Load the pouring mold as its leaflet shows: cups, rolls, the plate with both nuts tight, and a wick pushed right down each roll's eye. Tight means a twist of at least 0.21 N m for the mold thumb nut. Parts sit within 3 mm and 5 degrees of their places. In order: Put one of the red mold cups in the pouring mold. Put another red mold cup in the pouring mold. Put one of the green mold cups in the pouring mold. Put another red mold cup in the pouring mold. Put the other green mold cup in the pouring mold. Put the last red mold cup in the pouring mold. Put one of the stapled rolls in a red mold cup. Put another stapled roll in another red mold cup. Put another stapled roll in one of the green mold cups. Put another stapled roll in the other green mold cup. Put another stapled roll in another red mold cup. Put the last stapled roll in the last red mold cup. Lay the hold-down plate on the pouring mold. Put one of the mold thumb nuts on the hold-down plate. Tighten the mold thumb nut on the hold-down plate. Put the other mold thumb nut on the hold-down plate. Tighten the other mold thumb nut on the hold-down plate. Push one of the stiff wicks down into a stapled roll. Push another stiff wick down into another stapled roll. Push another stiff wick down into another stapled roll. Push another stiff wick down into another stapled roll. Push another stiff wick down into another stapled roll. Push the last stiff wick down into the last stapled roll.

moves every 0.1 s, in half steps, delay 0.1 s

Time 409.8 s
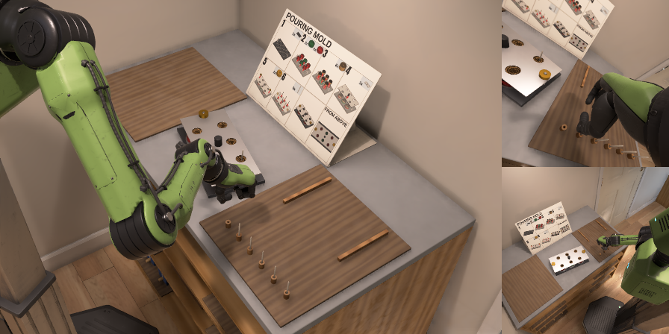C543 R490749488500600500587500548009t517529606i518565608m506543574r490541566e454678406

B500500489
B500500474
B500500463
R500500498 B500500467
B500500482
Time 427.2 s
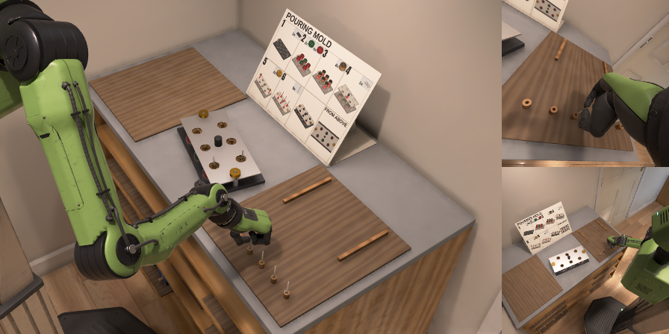C543 R500762465500600500595500531000t517536606i519555608m506543574r490541566e439686399

Rt500499500i500499500
Rt500500499i500499499m500500499r500500499
Rm500500498r500500498
Rt500502499i500498499
Rm500500498r500500498
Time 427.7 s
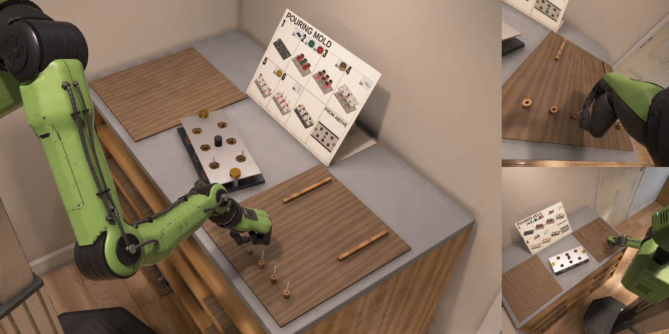C543 R500762465500600500595500531000t517536606i519552608m507543573r490541565e439686399

hold
hold
R500480500500506500500m500500499r500500499
R500460500502512500500
R500444500500518500500
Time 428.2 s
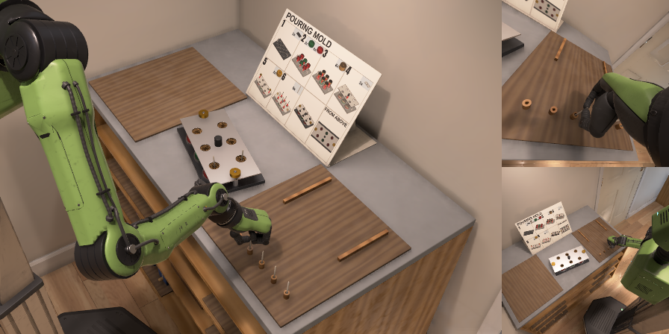C543 R500760465500600500596500529000t517536606i519552608m507543571r490541563e440685398

R498436502500524500500
R496426517500528500500
R494426535500524500500
R489448568500500500500
R484478594498472500500
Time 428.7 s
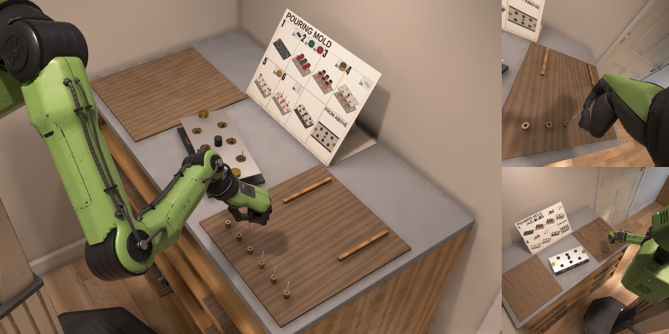C543 R499743468500600501600500509000t517536606i519552608m507543570r490541562e445682398

R482494609498460500500
R480498613500458500500
R480500613500460500500
R480500611500464500500
R480500613502466500500
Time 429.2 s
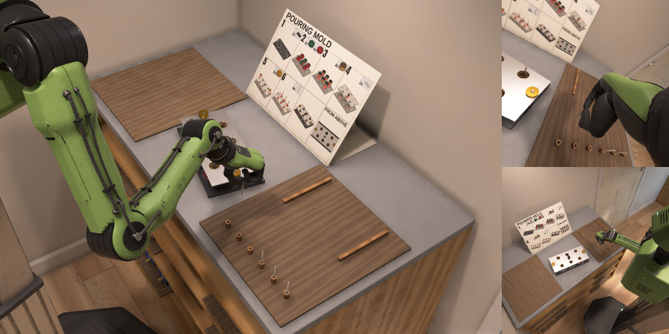C543 R495740495500600500592500539000t517536606i519552608m507543570r490541562e438698420

R480500613502466500500
R480500611500466500500
R480500611500468500500
R480500611502470500500
R480500613502470500500
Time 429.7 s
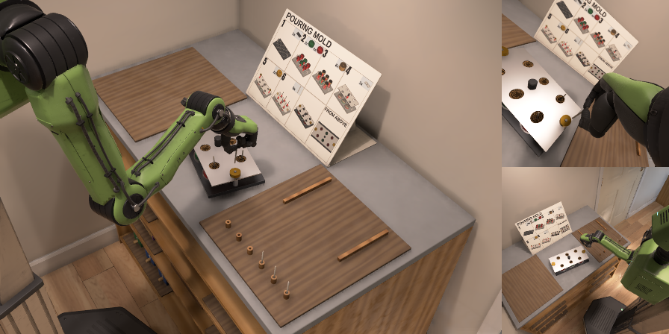C543 R490740525500600500576500565000t517536606i519552608m507543570r490541562e432704449

R480500611500470500500
R482498607500472500500
R484498592502478500500
R486498570502484500500
R490500537
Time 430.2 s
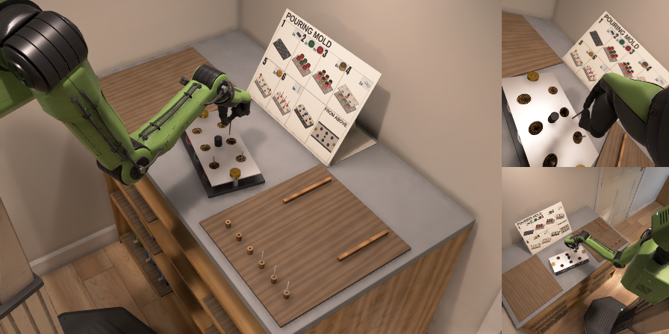C543 R486740553500600500557500582000t517536606i519552608m507543570r490541562e431701473

R495500513
R498498500500500500500
R500498500
R500504500502500498500
R502524500505498493500
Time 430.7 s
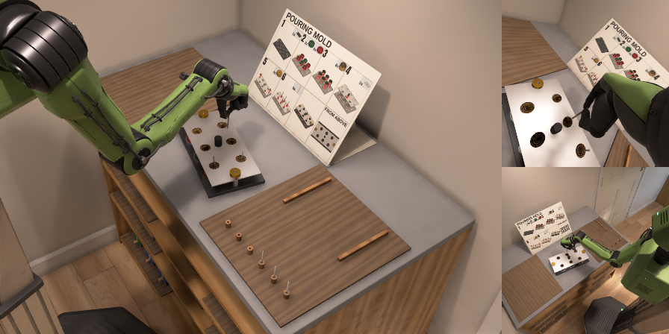C543 R485739558500600500553500584000t517536606i519552608m507543570r490541562e432699477

R504542500507496489500
R506544499507496489500
R504536500505498491500
R502530500
R500524500
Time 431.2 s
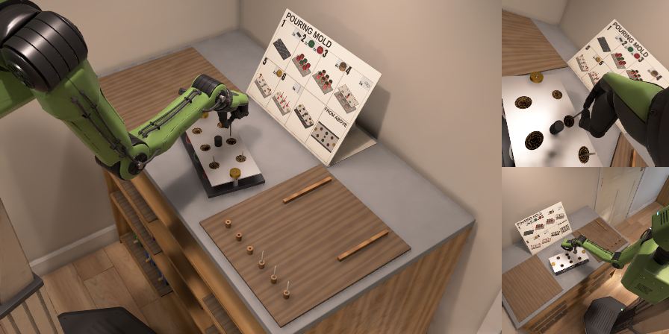C543 R486748558507600505551492586000t517536606i519552608m507543570r490541562e430700474

R500514500
hold
hold
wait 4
R502500502
hold
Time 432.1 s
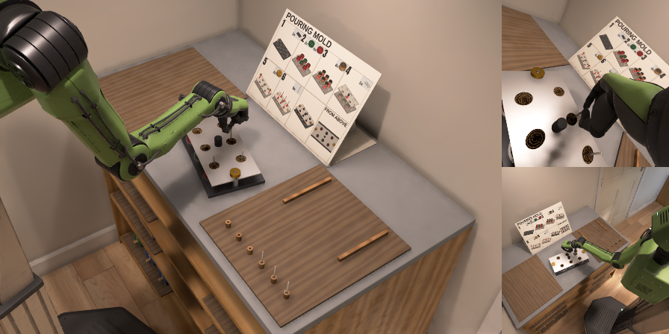C543 R486752558508600505551492586000t517536606i519552608m507543570r490541562e430701474

hold
hold
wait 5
R500502500
R502506500
R502512500
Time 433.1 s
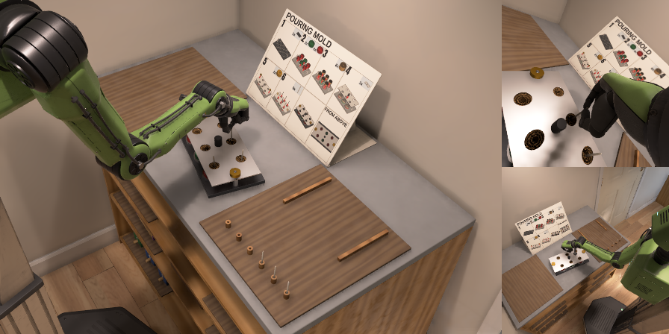C543 R486752558508600505551492586000t517536606i519552608m507543570r490541562e430700474

R500516500
R500520500
R500524500
R500526500
R500524498
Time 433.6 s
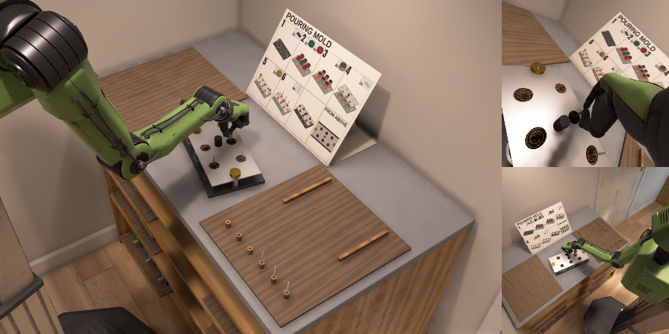C543 R486756558508600505551492586000t517536606i519552608m507543570r490541562e431700475

R500516498
hold
hold
Rt501501500i500499500
hold
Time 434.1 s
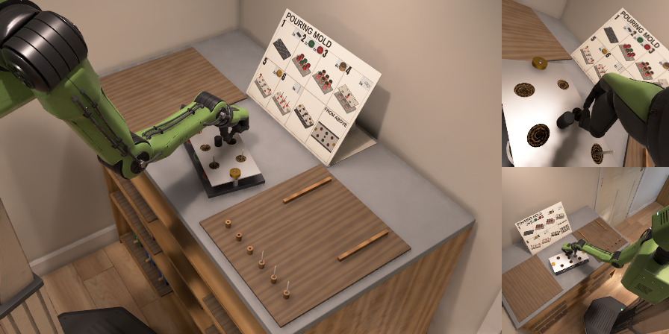C543 R486760558508600505551492585000t517536606i519552608m507543570r490541562e431700475

Rt500499500i500501500
Rt500498500i500502500
Rt500496500i500504500
Rt499495500i499505500
Rt500496500i499507500m500500502r500500502
Rt500500501i499506500r500500503
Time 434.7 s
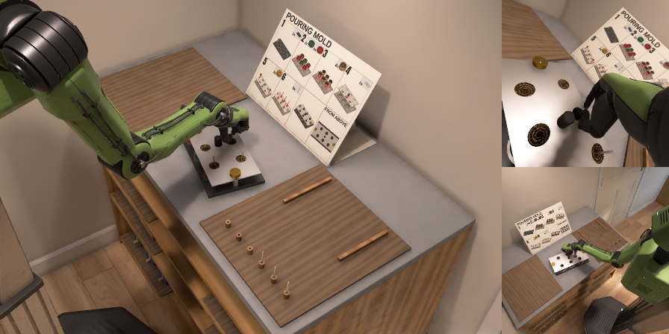C543 R486760558508600505551492585002t517533606i519556608m507543570r490541562e431700475

R500496502m500500502
R500478502t500501500m500500502
R500460498500502502500t500497500i499503500r500500501
R504450485495508509500
R511448469490514515500
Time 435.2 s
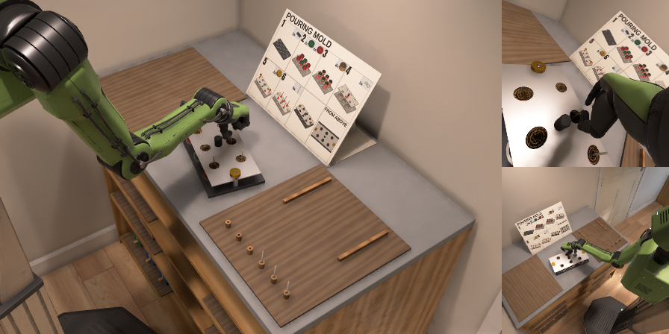C543 R486756558507600505552492585006t517532606i518562608m507543573r490541565e431700474

R516464442493520513500i500501500
R519488415496524504500
R521502399498526502500
R523502397500526500500
R523500397500526500500
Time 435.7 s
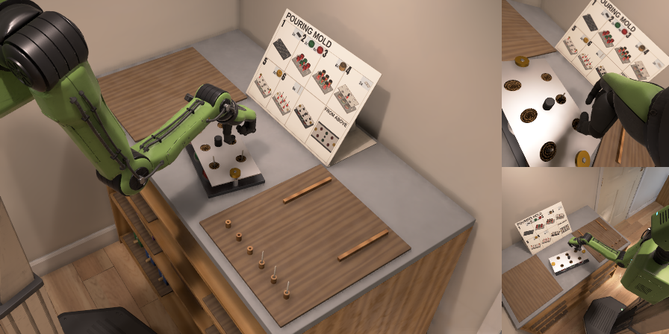C543 R490748541500600500567500574009t517530607i518564608m507543574r490541566e432703463

R523500399500526500500
R525502399500528500500
R525502399500528500500
R523500399498528500500
R523500397498530500500
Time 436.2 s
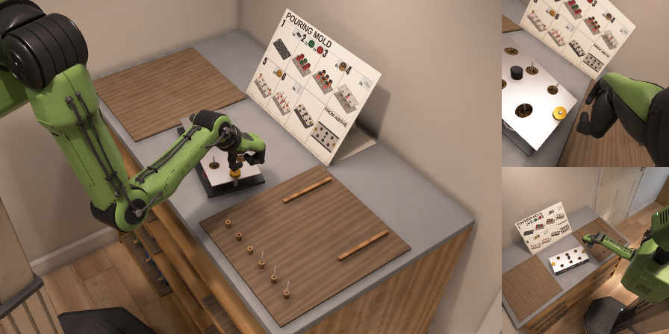C543 R496749514500600501583499555009t517530607i518564608m507543574r490541566e435703438

R523500399500532500500
R523500399500532500500
R525500399498532500500
R523498403498534500500
R519498419500530500500
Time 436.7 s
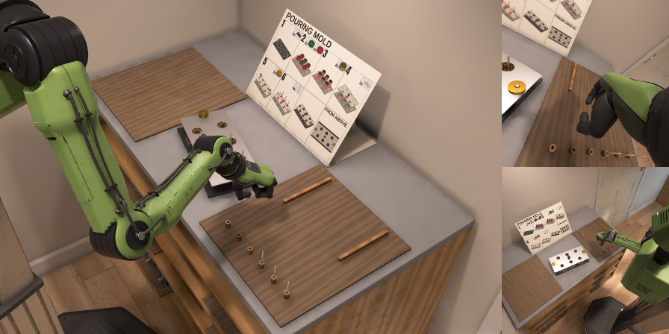C543 R502749487500600500596500529009t517530607i518564608m507543574r490541566e441695415

R516500440500524500500
R508500467
R503498490498504500500
hold
R500498502500500500500
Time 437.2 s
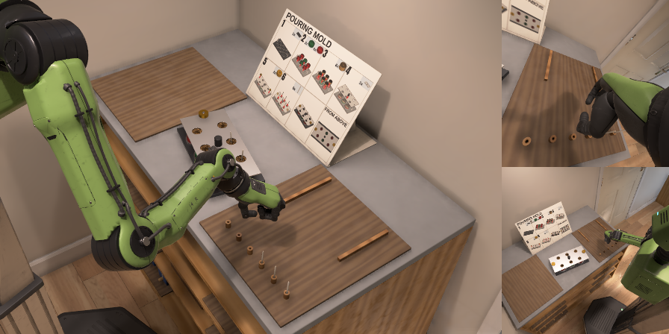C543 R505749473500600500599500512009t517530607i518564608m507543574r490541566e445689406

R500500500
hold
hold
hold
B500500494
B500500480
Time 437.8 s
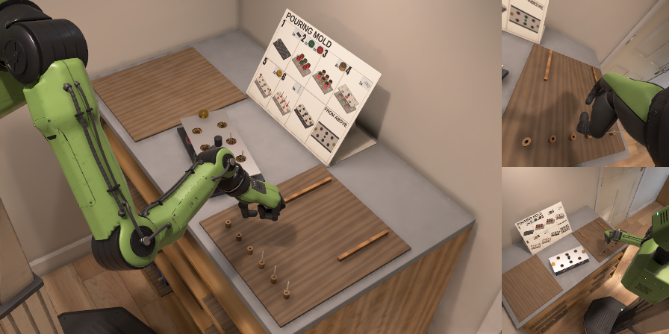C543 R505749473500600500599500512009t517530607i518564608m507543574r490541566e445689406

R500500498 B500500464
B500500455
B500500459
B500500475
hold
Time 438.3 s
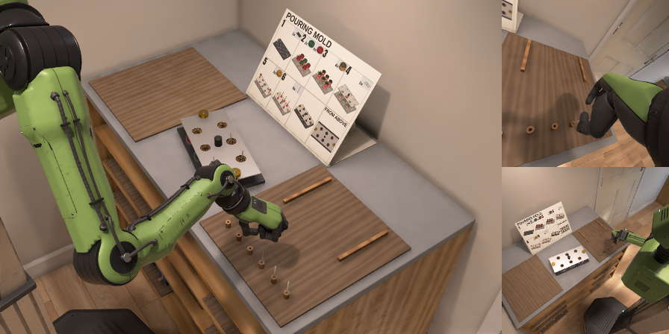C543 R506749457500600500600500500009t517530607i518564608m507543574r490541566e438688397

R501498506
hold
hold
R500500498
hold
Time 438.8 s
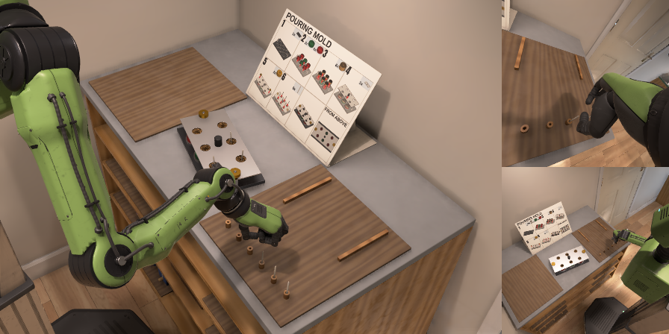C543 R506748456500600500600500499009t517530607i518564608m507543574r490541566e437689396

hold
R500502500
R501514494500498500500
R502528486500496500500
R504532483500496500500
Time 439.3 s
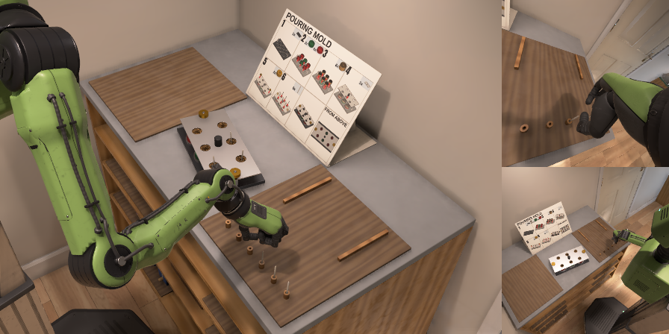C543 R506750455500600500600500500009t517530607i518564608m507543574r490541566e437689396

R504526485500496500500
R501516492
hold
hold
hold
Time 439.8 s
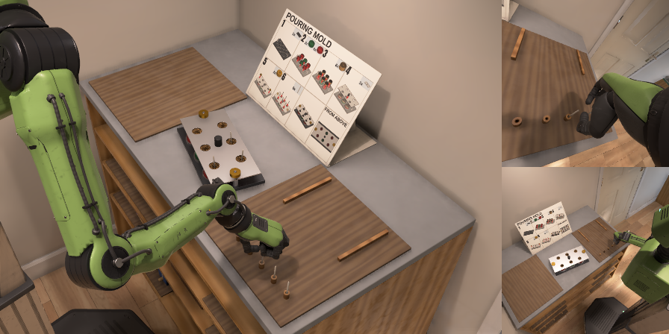C543 R507755452500600500600500502009t517530607i518564608m507543574r490541566e436689396

hold
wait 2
R501512508500494500500
R500524514500488500500
R499530512500488500500
R500528504500490500500
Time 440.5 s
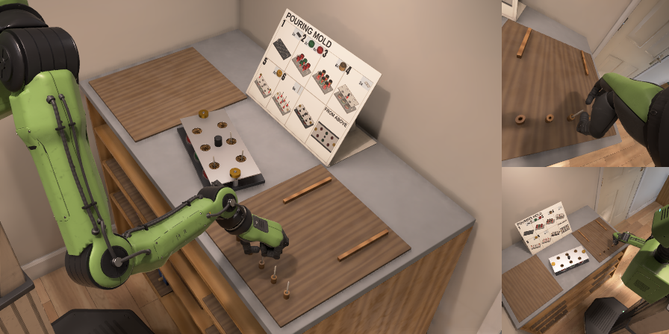C543 R507759454500600500600500508009t517530607i518564608m507543574r490541566e435690397

R500518500
R500506500500498500500
hold
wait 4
Rt500505500i500495500
hold
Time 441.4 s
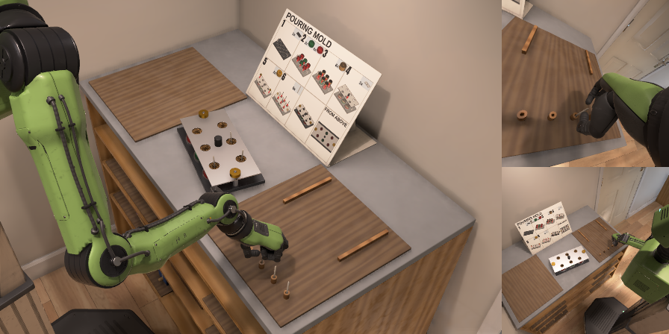C543 R507762454500600500599500511009t517530607i518564608m507543574r490541566e434691399

R498500500i500495500
Rt500502500i500495500
Ri501495500
Rt500501500i501495500
Rt500502500i501495500
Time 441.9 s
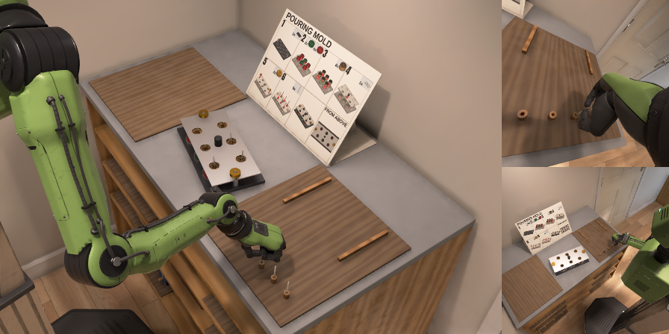C543 R507762454500600500599500511000t517535607i518557608m507543574r490541566e434691399

Rt500503500i500495500
Rt500504500
Rt500499499i500499499
Rt500500498i500499498m500500499r500500499
Rm500500498r500500498
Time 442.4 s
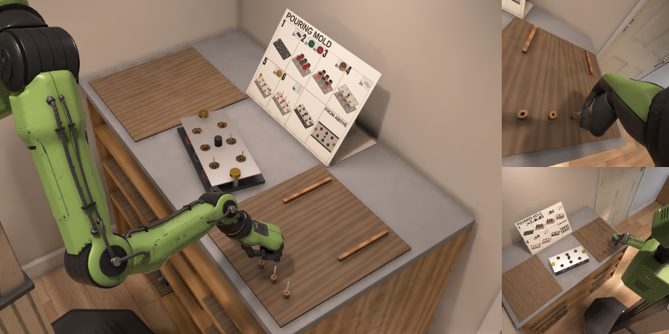C543 R507762454500600500599500511000t517537607i519552609m507543574r490541566e434691399

Rt501503499i501497499
Ri500498500m500500498r500500498
hold
Rt500502500i500498499
Rr500500499
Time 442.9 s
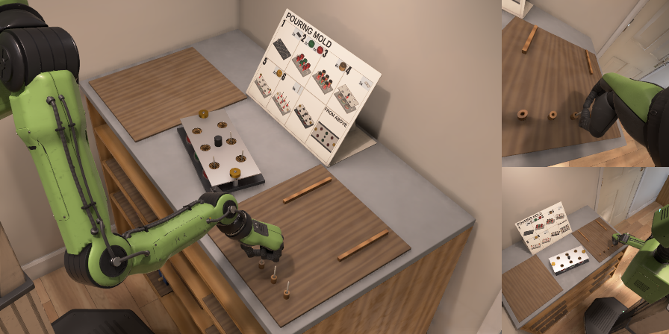C543 R507762454500600500599500511000t518537606i519552608m507543571r490541563e434691399

R500490500500502500500
R500472500500508500500
R500454500500514500500
R500444500500518500500
R497434508498520500500
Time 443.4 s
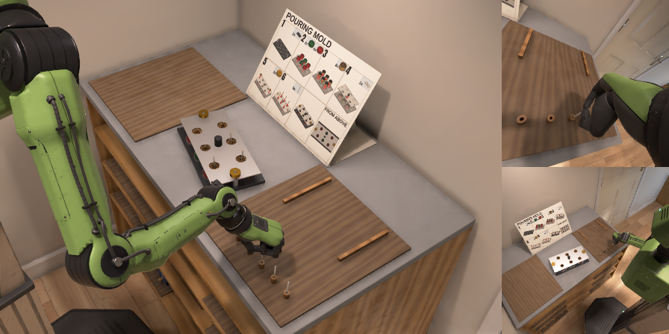C543 R507756454500600500600500506000t517537607i519551608m507543571r490541562e435690397

R492422521498520500500
R487432544500504500500
R478462573500478500500
R472488592500458502500
R469496602500452500500
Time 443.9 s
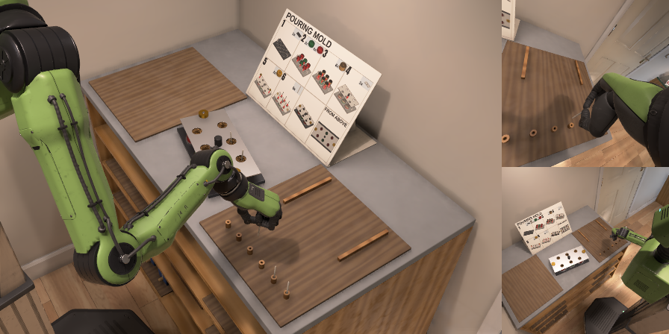C543 R504740463500600500600500501000t517537607i519551608m507543571r490541562e437691401

R465500606500454500500
R465500606500456500500
R465502606500458500500
R465502606500462500500
R464500609502462500500
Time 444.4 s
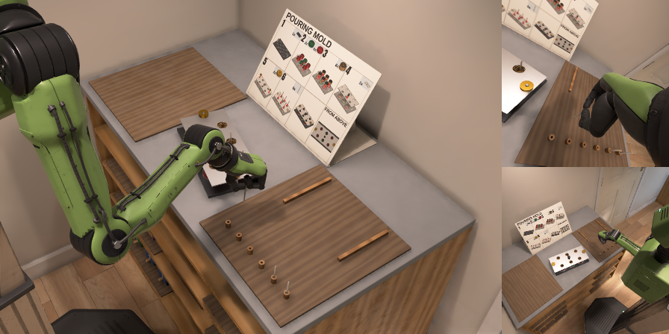C543 R496740490500600499591500541000t517537607i519551608m507543571r490541562e428702422

R463500607500464500500
R465500606500464500500
R465500606500464500500
R468500596500468500500
R473500579502476500500
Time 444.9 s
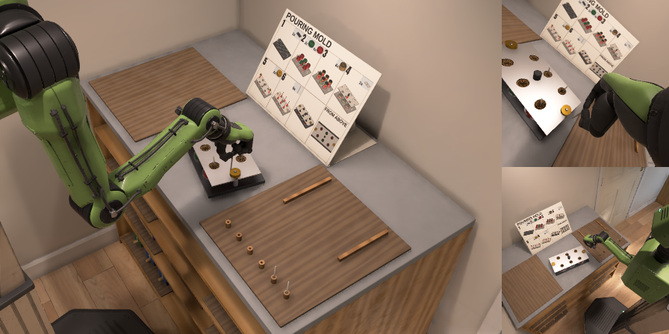C543 R487740518500600499572500570000t517537607i519551608m507543571r490541562e422705448

R482500552502484500500
R490500523
hold
hold
R498500500
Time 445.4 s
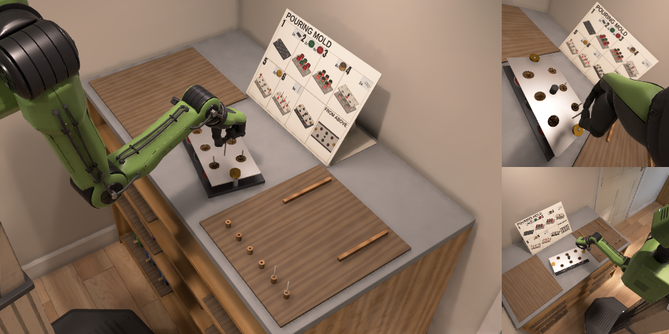C543 R483740530500600500562500578000t517537607i519551608m507543571r490541562e420704458

hold
B500500505
B500500519
B500500538
R498500502 B500500552
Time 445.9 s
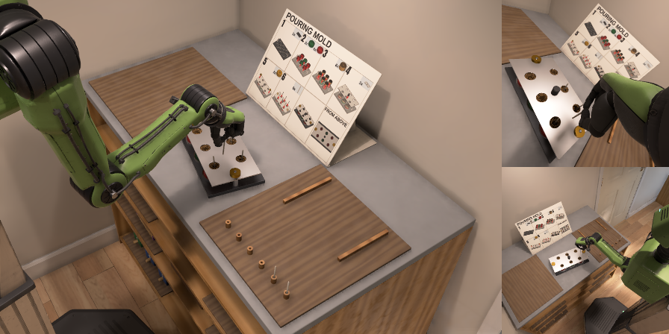C543 R482740532500600500561500579000t517537607i519551608m507543571r490541562e420704459

B500500557
B500500551
B500500537
B500500517
R502498498500500500500
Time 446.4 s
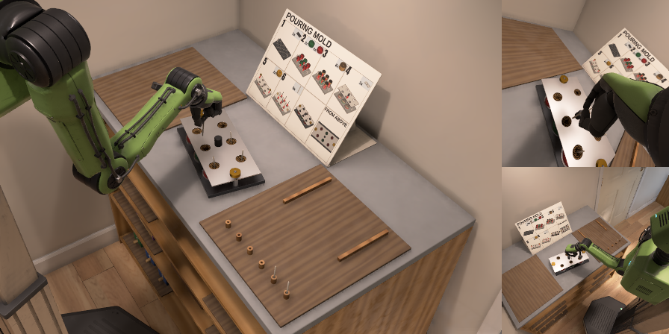C543 R466740551500600500546500589000t517537607i519551608m507543571r490541562e419704468

R502498498
hold
hold
hold
R502522498503496494500
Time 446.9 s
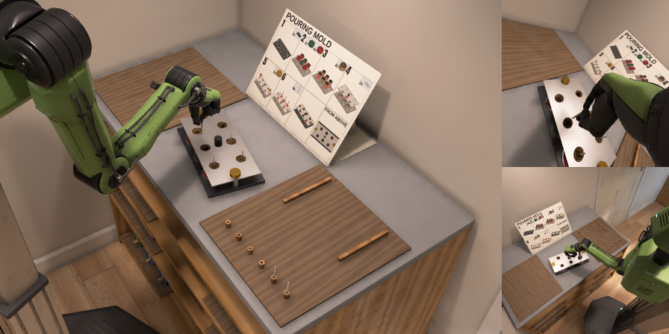C543 R466740551500600500545500589000t517537607i519551608m507543571r490541562e419704468

R506544495506492485500
R506546495507494487500
R504534500505496491500
R502528500
R500524500
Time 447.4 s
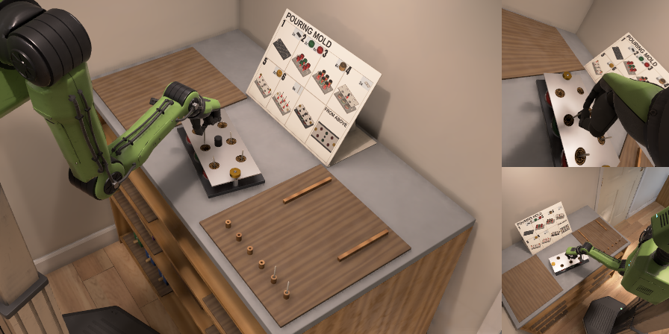C543 R468748551508600504541493591000t517537607i519551608m507543571r490541562e418705464

R500514500
hold
hold
R500500500
R500500500500500500500
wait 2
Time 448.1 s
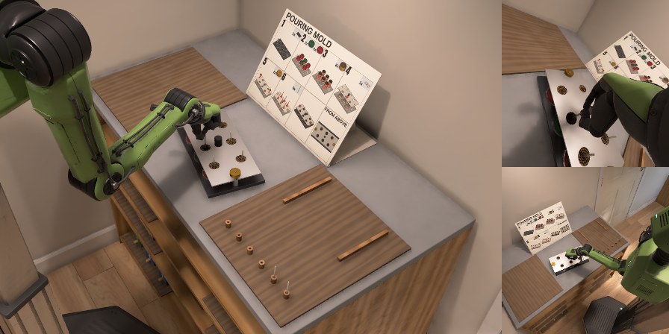C543 R468752551509600504541492591000t517537607i519551608m507543571r490541562e418705464

R500500502
R500500504
hold
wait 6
R500504500
R498508500
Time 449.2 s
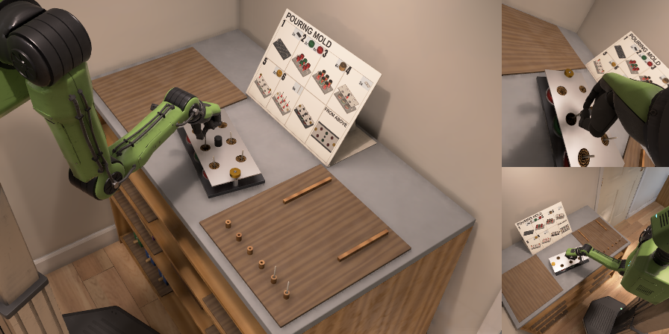C543 R468752551509600504541492591000t517537607i519551608m507543571r490541562e418705464

R500512500
R500514500
R500520500
R500524500
R500526500
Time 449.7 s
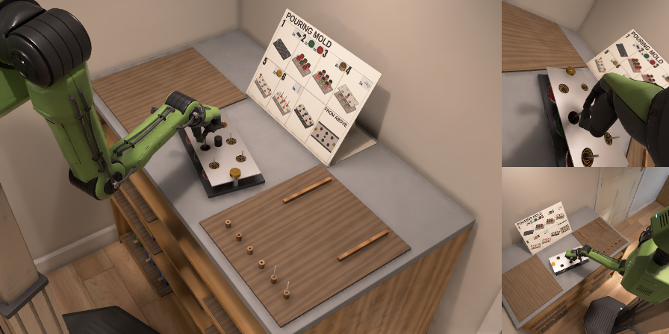C543 R468755551509600504541493591000t517537607i519551608m507543571r490541562e418705464

R500524500
R500514500
R500504500
hold
hold
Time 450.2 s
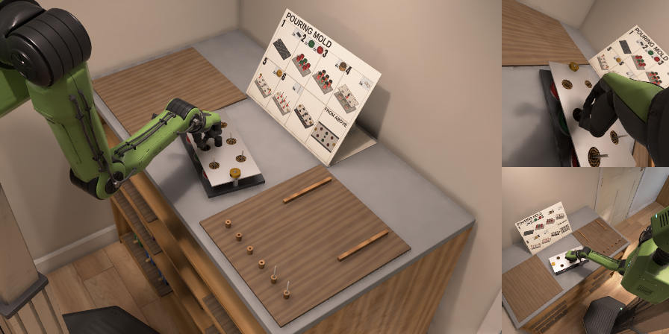C543 R468760552509599504541492591000t517537607i519551608m507543571r490541562e418705464

hold
Ri500499500
Rt500501500
Rt500499500i500501500
Rt500497500i500502500
Rt500496501i499504500
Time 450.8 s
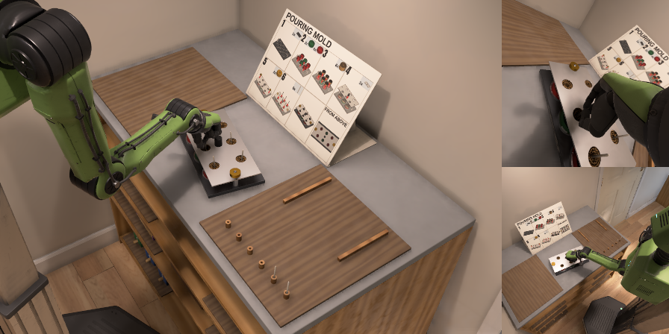C543 R468760551509600504541493591000t517537607i519552608m507543571r490541562e418705464

R500500500t500494501i499510500m500500501r500500501
Rt500498500i499508500m500500502r500500502
Rr500500503
R500496500m499500502
R500480500
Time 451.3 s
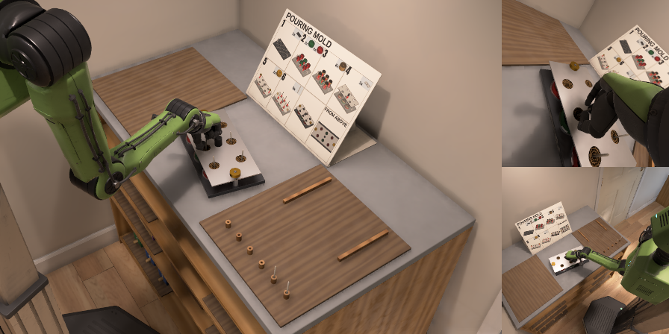C543 R468760551509600504541493591005t517532607i518561608m507543573r490541565e418705464

R502460500500502502500t500497500i499503500r500500501
R509448491497510510500
R520448478492520517500
R537466454494528515500
R550488428497532506500
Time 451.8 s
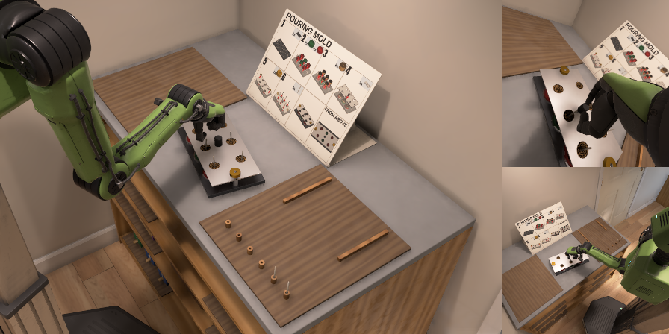C543 R470749548501600501550499586009t517530607i517564608m506543574r490541566e420705464

R557500413500532502500
R559500413500532500500
R561500413500532500500
R561500415500532498500
R561500415500534500500
